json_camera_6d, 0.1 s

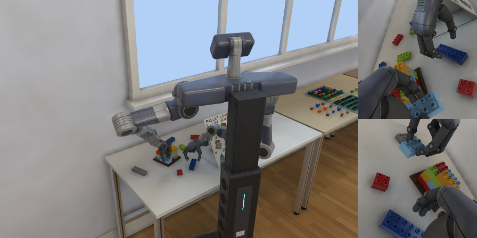R 85 239 1912, 1 89 46, -98 -9 20, 52, tips 15 13 124, 23 80 125, 7 80 126, -10 41 66, -22 39 60. L -77 226 1849, 2 89 46, -53 40 -75, 25, tips 15 -25 124, 23 -66 126, 6 -66 125, -9 -40 58, -21 -40 53. Base. Camera 1917, -1 -89 -46
{"right": {"position": [0.085, 0.239, 1.912], "rotation": [-0.220, 0.447, -0.867, -0.975, -0.092, 0.200], "gripper": 0.052, "thumb": [0.015, 0.013, 0.124], "index": [0.023, 0.080, 0.125], "middle": [0.007, 0.080, 0.126], "ring": [-0.010, 0.041, 0.066], "little": [-0.022, 0.039, 0.060]}, "left": {"position": [-0.077, 0.226, 1.849], "rotation": [0.847, 0.232, -0.479, -0.532, 0.395, -0.749], "gripper": 0.025, "thumb": [0.015, -0.025, 0.124], "index": [0.023, -0.066, 0.126], "middle": [0.006, -0.066, 0.125], "ring": [-0.009, -0.040, 0.058], "little": [-0.021, -0.040, 0.053]}, "base": [0.000, 0.000, 0.000]}

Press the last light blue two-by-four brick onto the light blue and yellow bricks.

{"right": {"position": [0.085, 0.239, 1.913], "rotation": [-0.220, 0.447, -0.867, -0.975, -0.092, 0.200], "gripper": 0.052, "thumb": [0.016, 0.014, 0.124], "index": [0.023, 0.080, 0.125], "middle": [0.007, 0.080, 0.125], "ring": [-0.010, 0.041, 0.065], "little": [-0.021, 0.039, 0.060]}, "left": {"position": [-0.075, 0.172, 1.881], "rotation": [0.832, 0.240, -0.500, -0.554, 0.389, -0.736], "gripper": 0.011, "thumb": [0.019, -0.058, 0.111], "index": [0.021, -0.047, 0.119], "middle": [0.005, -0.052, 0.119], "ring": [-0.010, -0.040, 0.058], "little": [-0.021, -0.041, 0.052]}, "base": [0.000, 0.000, 0.000]}
